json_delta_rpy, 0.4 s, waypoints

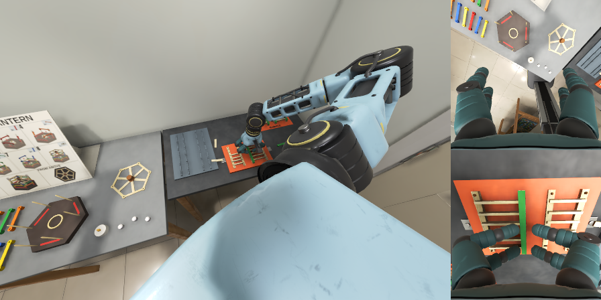R 290 -412 836, 0 0 -100, 52 85 0, 15, tips 19 -16 109, 19 15 109, -19 15 108, -19 -16 108. L 533 248 1180, 0 0 -100, 0 -100 0, 112, tips 19 66 131, 19 -66 131, -19 -66 131, -19 66 131. Base. Head -47 57. Camera 101 -52 1431, 38 -40 -84, -73 -69 0

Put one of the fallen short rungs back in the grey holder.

{"right": {"position": {"x": 157.2, "y": 63.4, "z": 22.9}, "rotation": {"roll": -0.2, "pitch": 0.1, "yaw": -12.0}, "grip": 0.16, "thumb": {"thumb_x": 0.0, "thumb_y": -0.6, "thumb_z": 0.2}, "index": {"index_x": 0.0, "index_y": 1.0, "index_z": 0.3}, "middle": {"middle_x": 0.0, "middle_y": 0.9, "middle_z": 0.3}, "ring": {"ring_x": 0.0, "ring_y": -0.9, "ring_z": 0.3}}, "left": {"position": {"x": 0.5, "y": 0.5, "z": -0.3}, "rotation": {"roll": -0.1, "pitch": 0.0, "yaw": 0.0}}, "base": {"forward": -0.1, "left": -0.1, "turn_left": 0.0}, "head": {"pan": 0.1, "tilt": 0.0}}
